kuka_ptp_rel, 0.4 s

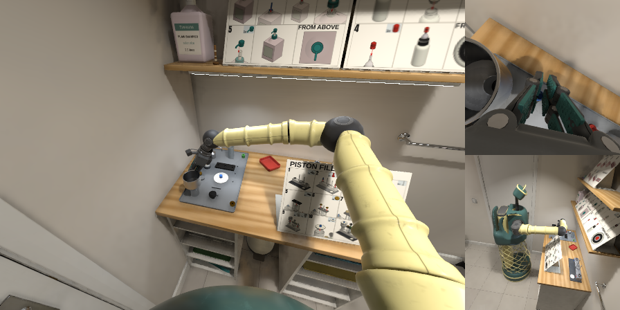R joints 99 16 73 93 110 47 -25, 728 225 74, -3 50 -86, 100 6 0, 10. Torso joints 630. Base. Camera 137 2 642, 79 2 -61, 3 -100 0

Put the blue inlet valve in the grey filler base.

PTP_REL {A1 0.41, A2 0.11, A3 0.34, A4 0.13, A5 0.31, A6 0.44, A7 0.09}
GRIP(0.0)
